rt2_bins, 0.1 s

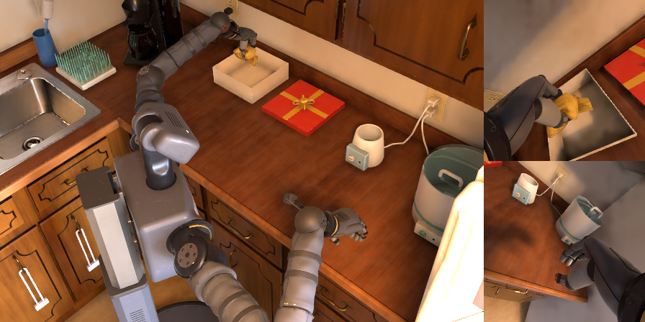R 458 -251 173, 15 3 -99, 96 24 15, 25, tips 15 27 125, 21 67 126, 4 67 125, -13 67 122, -28 69 110. L 578 659 145, 7 2 -100, -92 -38 -8, 7, tips 15 -29 125, 21 -51 126, 4 -50 126, -12 -48 122, -27 -49 110. Camera -78 -1015 1381, 24 67 -71, 92 -38 -5

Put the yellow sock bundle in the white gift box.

0 128 128 128 128 128 128 187 128 128 128 128 128 128 128 128 128 128 128 128 128 128 128 130 134 124 128 128 128 255 128 128 128 128 128 128 128 128 128 128 128 128 128 128 128
